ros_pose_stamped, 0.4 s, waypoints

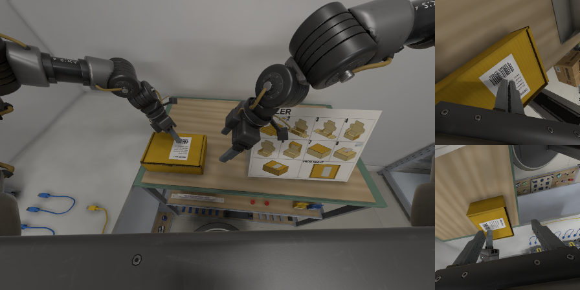R 370 -28 266, 4 47 -88, -100 9 1, 88. L 500 158 124, -20 -40 -90, -72 -56 41, 2. Base. Head -1 54. Camera 123 -1 607, 58 -1 -81, -2 -100 0
right_pose: {position: {x: 0.3698, y: -0.0278, z: 0.2656}, orientation: {x: -0.654, y: 0.718, z: 0.164, w: 0.176}}
right_gripper: {position: 0.0880}
left_pose: {position: {x: 0.4997, y: 0.1582, z: 0.1237}, orientation: {x: 0.883, y: -0.411, z: -0.009, w: 0.229}}
left_gripper: {position: 0.0020}
base: {forward: 0.0000, left: 0.0000, turn_left: 0.000}
head: {pan: -0.020, tilt: 0.951}

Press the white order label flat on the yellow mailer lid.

right_pose: {position: {x: 0.3695, y: -0.0281, z: 0.2654}, orientation: {x: -0.654, y: 0.718, z: 0.164, w: 0.176}}
left_pose: {position: {x: 0.4914, y: 0.1503, z: 0.1260}, orientation: {x: 0.827, y: -0.542, z: -0.006, w: 0.150}}
left_gripper: {position: 0.0060}
